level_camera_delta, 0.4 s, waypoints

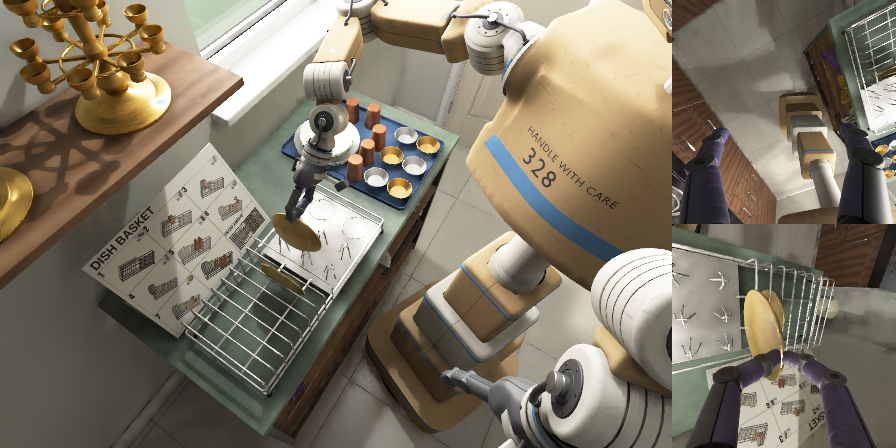R -90 729 469, -34 82 -46, -40 -57 -72, 0, tips 0 -9 144, 0 4 143. L 188 510 29, 0 100 0, -55 0 84, 126, tips 0 75 146, 0 -74 147. Base. Camera 1848, 1 85 53, 100 -1 0

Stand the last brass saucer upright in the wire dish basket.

R480502465498507501500t500525484i500471481 L501500500500500500500 B500500500
